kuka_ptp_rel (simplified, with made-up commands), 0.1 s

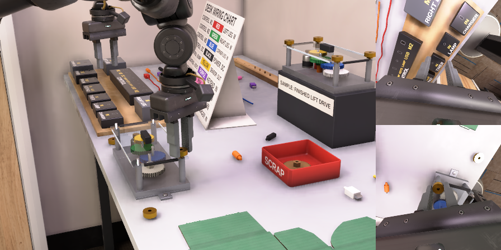R joints 116 43 -126 111 -67 11 -147, 494 -334 889, 0 0 -100, -85 -52 0, 25. L joints 119 29 -111 125 -70 17 -66, 434 192 953, 0 0 -100, -94 -33 0, 35. Torso joints 658. Base. Camera 251 -1207 1272, 27 90 -35, 95 -30 -3

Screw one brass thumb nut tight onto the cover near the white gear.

R: PTP_REL {A1 -0.24, A2 0.22, A3 0.47, A4 0.04, A5 -0.41, A6 -0.14, A7 4.83}
R: GRIP(21.8)
L: PTP_REL {A1 0.01, A2 -0.01, A3 0.01, A4 0.04, A5 0.00, A6 0.00, A7 0.05}
